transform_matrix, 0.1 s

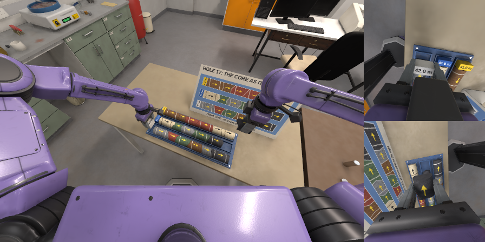R 360 -262 266, 0 0 -100, -92 40 0, 45. L 472 187 91, 0 0 -100, 92 -40 0, 46. Base. Head 0 59. Camera 118 0 696, 52 0 -86, 0 -100 0
right matrix: -0.397 -0.918 -0.002 0.360 -0.918 0.397 -0.001 -0.262 0.001 0.002 -1.000 0.266; gripper: 0.045
left matrix: 0.401 0.916 0.001 0.472 0.916 -0.401 0.000 0.187 0.000 0.001 -1.000 0.091; gripper: 0.046
base: 0.000 0.000 0.000
head: 0.002 1.029

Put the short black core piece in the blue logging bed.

right matrix: -0.396 -0.918 0.002 0.357 -0.918 0.396 0.002 -0.261 -0.002 -0.001 -1.000 0.198; gripper: 0.034
left matrix: 0.401 0.916 0.000 0.469 0.916 -0.401 0.000 0.188 0.000 0.000 -1.000 0.091; gripper: 0.034
